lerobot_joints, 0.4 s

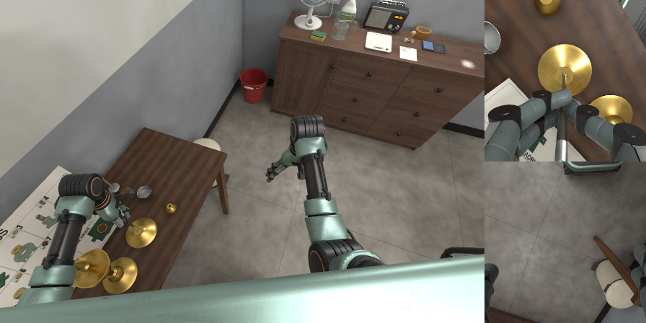R joints 13 -5 94 -5 -107 -90, 482 -207 1017, 0 0 -100, 0 100 0, 126, tips 0 -75 146, 12 74 147, -12 74 147. L joints -3 23 97 23 -93 26, 405 363 956, 0 0 -100, -92 -40 0, 0, tips 0 7 145, 12 -2 145, -12 -9 147. Torso joints 945. Base. Camera 123 -5 1693, 53 -5 -84, -10 -100 0
{"right_j1.pos": 12.8, "right_j2.pos": -5.2, "right_j3.pos": 94.1, "right_j4.pos": -5.3, "right_j5.pos": -106.9, "right_j6.pos": -90.4, "right_grip.pos": 100, "right_thumb_x.pos": 0.0, "right_thumb_y.pos": -74.9, "right_thumb_z.pos": 145.6, "right_index_x.pos": 11.5, "right_index_y.pos": 73.6, "right_index_z.pos": 146.7, "right_middle_x.pos": -11.5, "right_middle_y.pos": 73.6, "right_middle_z.pos": 146.7, "left_j1.pos": -2.9, "left_j2.pos": 23.3, "left_j3.pos": 97.1, "left_j4.pos": 23.1, "left_j5.pos": -93.4, "left_j6.pos": 26.2, "left_grip.pos": 0, "left_thumb_x.pos": 0.0, "left_thumb_y.pos": 7.0, "left_thumb_z.pos": 145.1, "left_index_x.pos": 11.5, "left_index_y.pos": -2.3, "left_index_z.pos": 144.5, "left_middle_x.pos": -11.5, "left_middle_y.pos": -9.2, "left_middle_z.pos": 147.0, "t1.pos": 945.0, "forward.pos": 0.0, "left.pos": 0.0, "turn_left.pos": 0.0}

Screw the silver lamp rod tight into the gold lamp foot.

{"right_j1.pos": 12.8, "right_j2.pos": -5.2, "right_j3.pos": 94.0, "right_j4.pos": -5.3, "right_j5.pos": -106.8, "right_j6.pos": -90.4, "right_grip.pos": 100, "right_thumb_x.pos": 0.0, "right_thumb_y.pos": -74.9, "right_thumb_z.pos": 145.6, "right_index_x.pos": 11.5, "right_index_y.pos": 73.6, "right_index_z.pos": 146.8, "right_middle_x.pos": -11.5, "right_middle_y.pos": 73.6, "right_middle_z.pos": 146.8, "left_j1.pos": -3.4, "left_j2.pos": 23.9, "left_j3.pos": 97.6, "left_j4.pos": 23.7, "left_j5.pos": -93.5, "left_j6.pos": -28.6, "left_grip.pos": 0, "left_thumb_x.pos": 0.0, "left_thumb_y.pos": -2.8, "left_thumb_z.pos": 140.3, "left_index_x.pos": 11.5, "left_index_y.pos": 0.1, "left_index_z.pos": 143.5, "left_middle_x.pos": -11.5, "left_middle_y.pos": 1.5, "left_middle_z.pos": 142.9, "t1.pos": 945.1, "forward.pos": 0.0, "left.pos": 0.0, "turn_left.pos": 0.0}
